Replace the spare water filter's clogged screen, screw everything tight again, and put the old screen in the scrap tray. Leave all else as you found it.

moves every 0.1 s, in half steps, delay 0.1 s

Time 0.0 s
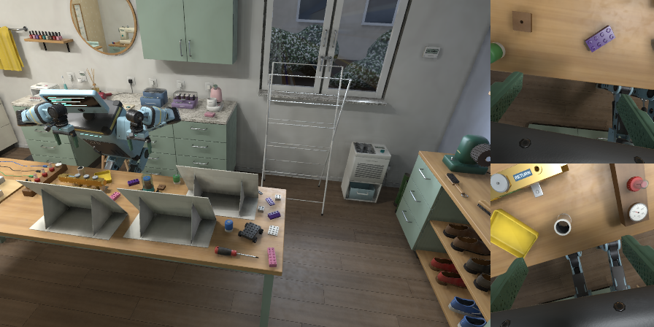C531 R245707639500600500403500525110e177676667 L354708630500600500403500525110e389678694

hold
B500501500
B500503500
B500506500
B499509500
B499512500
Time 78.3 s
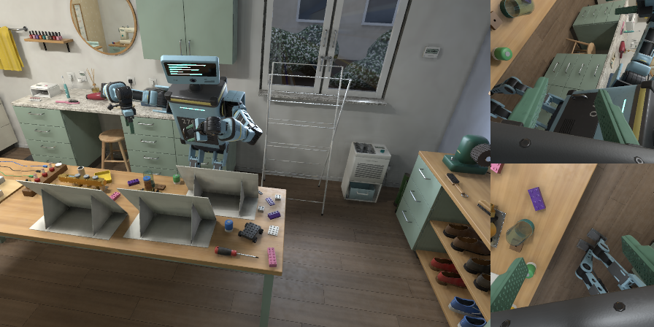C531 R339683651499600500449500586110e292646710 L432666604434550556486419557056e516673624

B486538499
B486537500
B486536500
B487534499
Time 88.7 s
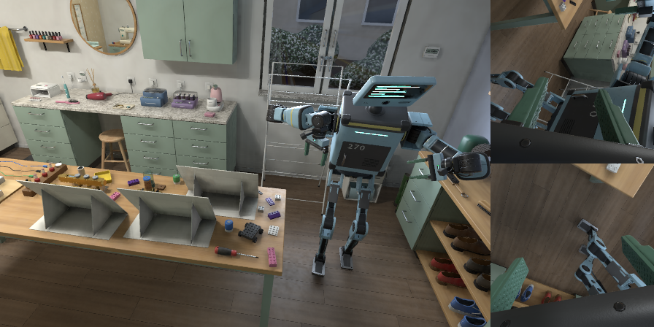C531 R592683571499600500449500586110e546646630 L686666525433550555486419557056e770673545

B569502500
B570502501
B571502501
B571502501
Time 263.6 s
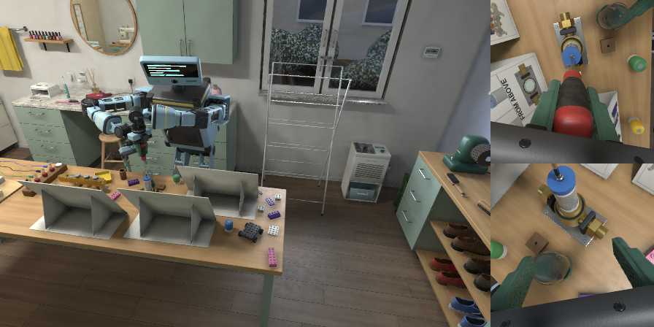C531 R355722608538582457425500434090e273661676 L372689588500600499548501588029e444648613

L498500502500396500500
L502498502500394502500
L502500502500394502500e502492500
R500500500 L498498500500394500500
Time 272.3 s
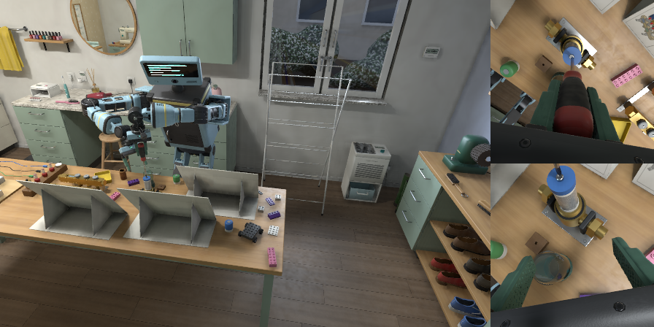C531 R355722608538582457425500434090e273661676 L371689588500600500413500451029e443642615

L500498500500466500500
L500500500500488500500
hold
hold
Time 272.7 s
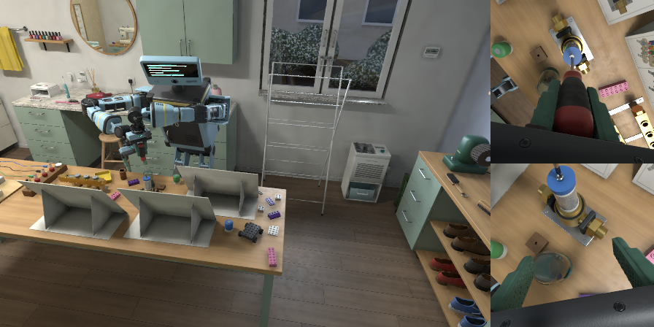C531 R355722608538582457425500434090e273661676 L371689588500600500421500438029e443642615

L500502500
L502506500
L502508500
L500508500
L498506500
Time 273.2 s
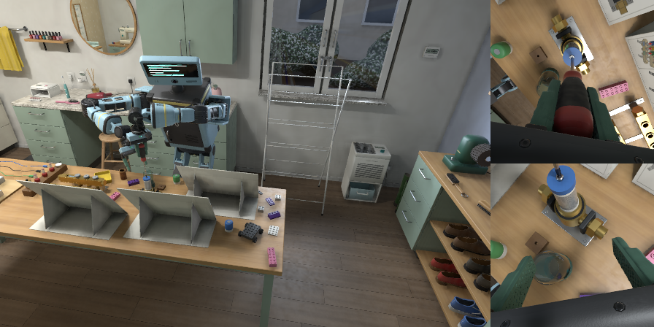C531 R355722608538582457425500434090e273661676 L371690588500600500421500438029e443642615

L498506498
L500504498500510500500
L500504500500526500500
L500506502498544500500
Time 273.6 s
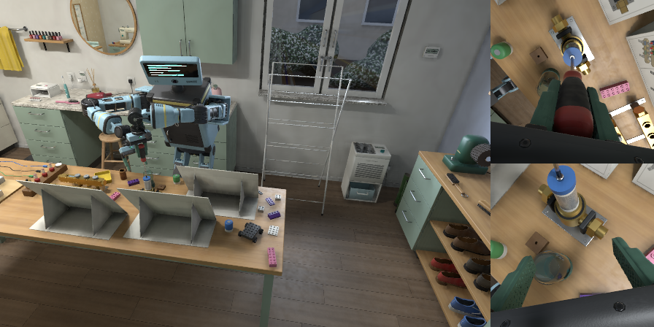C531 R355722608538582457425500434090e273661676 L371691588501600500420501440029e443643615

L502506500500560502500e508502498
L502506500500578502500
L500506502500594500500
L500506500500600500500
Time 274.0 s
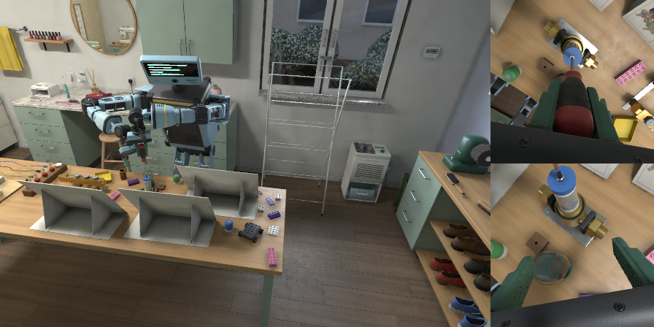C531 R355722608538582457425500434090e273660676 L372691588500600500401500487029e444644614

L502504500500600500500e503510495
L500504500500600500500
L500506500500600500500
L500504500500600500500e502506498
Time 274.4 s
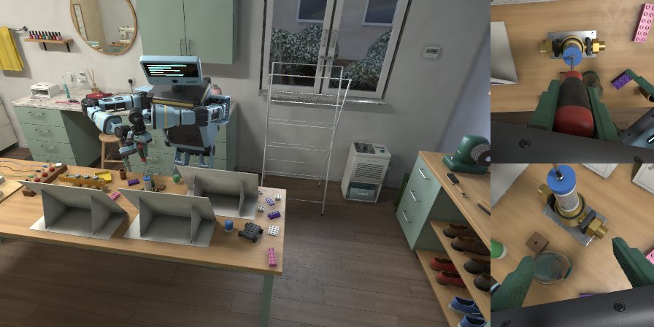C531 R355722608538582457425500434090e273661676 L372691588501600499418501557029e444646614

L501504496502600502500
L502504498502600502500
L500504500500600500500e504508497
L500504500500600500500
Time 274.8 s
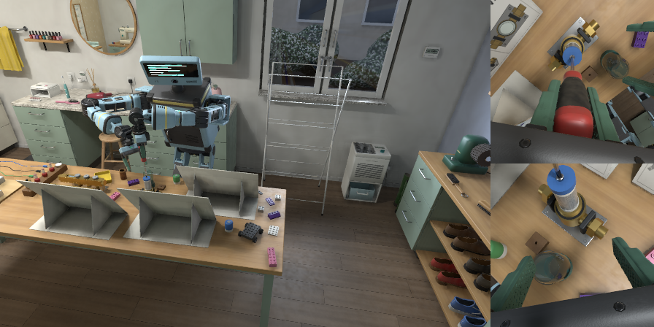C531 R355722608538582457425500434090e273661676 L372691588500600500469500595029e444647613

L500504500500600500500e500506498
L500504498502600500500
L500504498502600500500
L498504498502600500500e500506500
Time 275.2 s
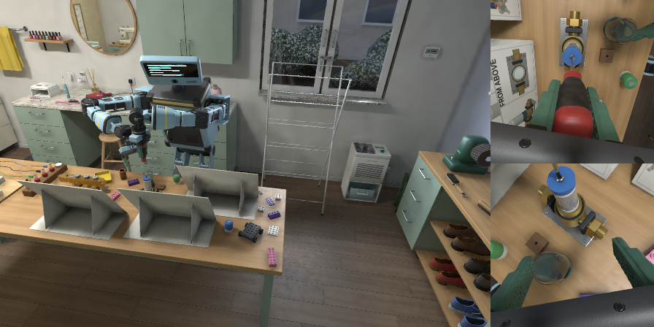C531 R355722608538582457425500434090e273660676 L372691588500600499541501591029e444648613

L498504498502598500500
L498504498502590500500
L498504502500578500500
L502504502500560502500
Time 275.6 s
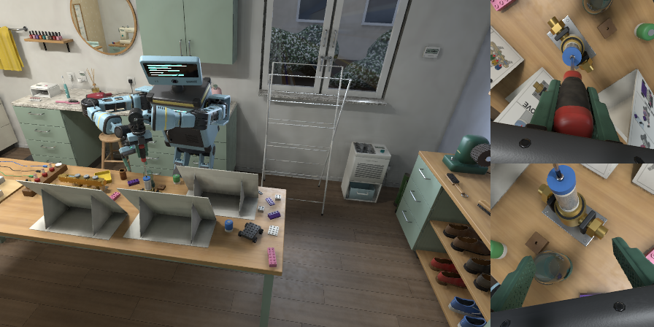C531 R355722608538582457425500434090e273661676 L372691587500600499593500536029e443649613

L502506500502544502500e504500499
L500506500502522500500
hold
hold
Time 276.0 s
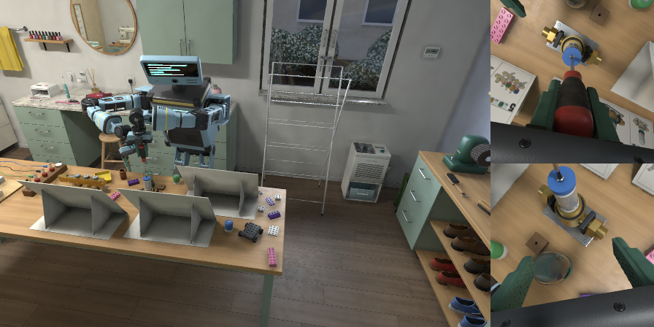C531 R355722608538582457425500434090e273660676 L372691587499600499599501511029e444649613

L500506500502500500500
hold
hold
L500504500502522500500
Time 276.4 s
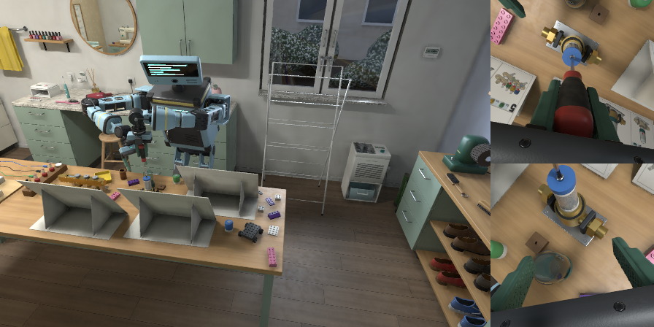C531 R355722608538582457425500434090e273660676 L372691587500600499599500510029e444649613

L500504500502548500500
L500504502500568500500
L500506502500578500500
L496506499502584498500e496502503
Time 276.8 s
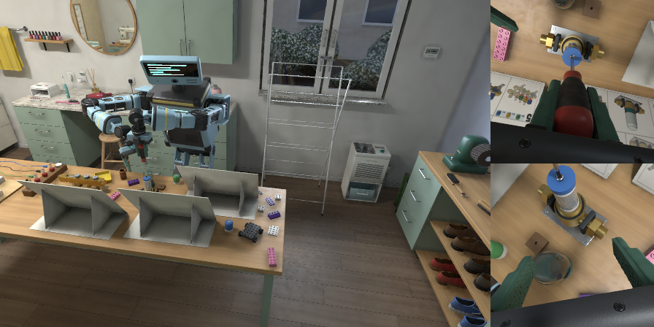C531 R355722608538582457425500434090e273660676 L372691587499600499598500480029e444650613

L498504498502582498500
L500504500500572500500
L500504500500558500500
L500500500500532500500
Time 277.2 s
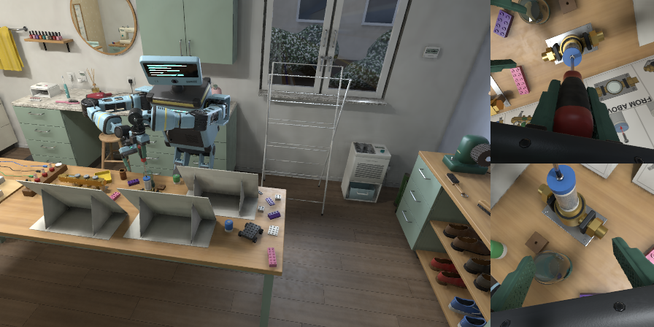C531 R354722608538582457425500434090e273661676 L372691587500600499570500429029e443650613

L500496500
L500492500
L502488500500494500500
L502492500500476500500
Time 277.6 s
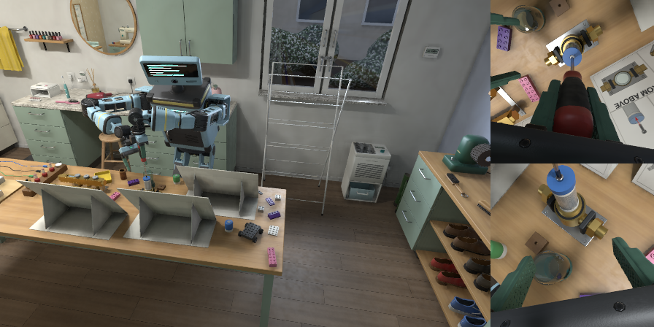C531 R355722608538582457425500434090e273661676 L372690587499600500560500420029e443651613

L500498500500452500500
L500500500500426500500e498492502
L500500502500406500500
L500500502500396500500
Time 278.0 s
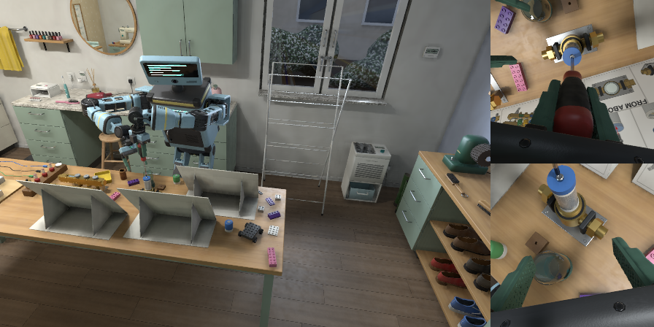C531 R355722608538582457425500434090e273660676 L372689587500600499588500452029e443649613

L502504500502394500500e502496500
L502498500500396500500
L504498499500396500500
L500496502500396500500e505492503
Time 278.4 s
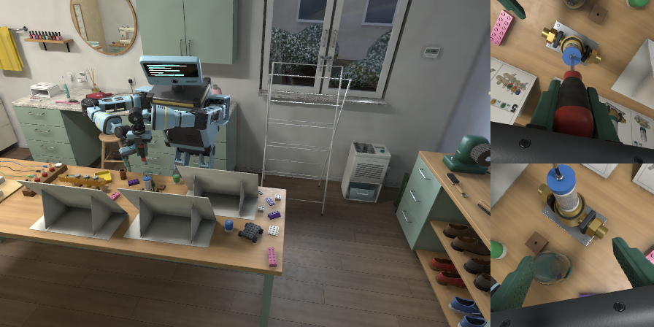C531 R355723608538582458425501434090e273661676 L372690587500600500598500518029e443649613

L500502502500394500500
L500500502500394500500
L500500502500394500500e504494501
L500500502500394500500
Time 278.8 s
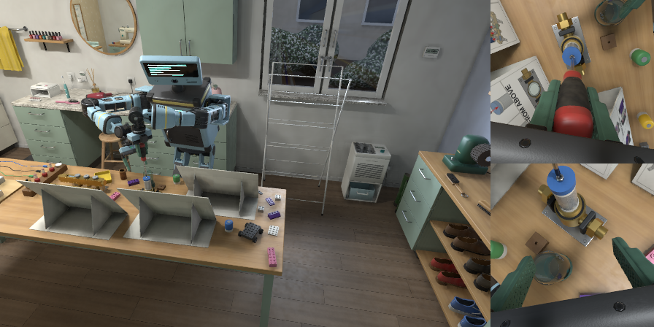C531 R355722608538582457425500434090e273660676 L372689588500600500557500582029e444648613

L500500502500396500500
L498498502500394500500e503490504
L498500502500394500500
L500500502500394502500
